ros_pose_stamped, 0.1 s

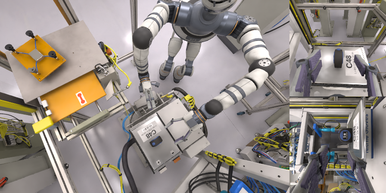R 577 -174 151, 91 42 -1, -1 0 -100, 45. L 706 -41 226, 63 -58 -52, -68 -73 0, 75. Camera 753 -206 899, -29 -2 -96, -22 97 5
right_pose: {position: {x: 0.5769, y: -0.1742, z: 0.1507}, orientation: {x: -0.599, y: 0.382, z: -0.377, w: 0.594}}
right_gripper: {position: 0.0453}
left_pose: {position: {x: 0.7059, y: -0.0415, z: 0.2260}, orientation: {x: 0.813, y: -0.317, z: 0.455, w: 0.180}}
left_gripper: {position: 0.0754}

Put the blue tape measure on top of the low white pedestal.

right_pose: {position: {x: 0.5776, y: -0.1748, z: 0.1297}, orientation: {x: -0.599, y: 0.382, z: -0.377, w: 0.594}}
left_pose: {position: {x: 0.7063, y: -0.0417, z: 0.2063}, orientation: {x: 0.812, y: -0.317, z: 0.455, w: 0.180}}
